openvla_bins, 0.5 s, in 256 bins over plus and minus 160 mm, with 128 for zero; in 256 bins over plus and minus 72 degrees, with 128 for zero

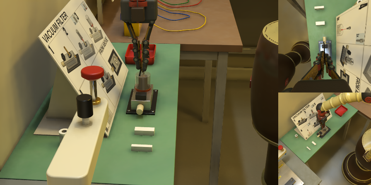R 7 -82 1260, 4 91 42, -99 -1 11, 3. Camera 616, -1 -90 -44

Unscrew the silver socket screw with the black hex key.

138 127 129 127 96 112 0
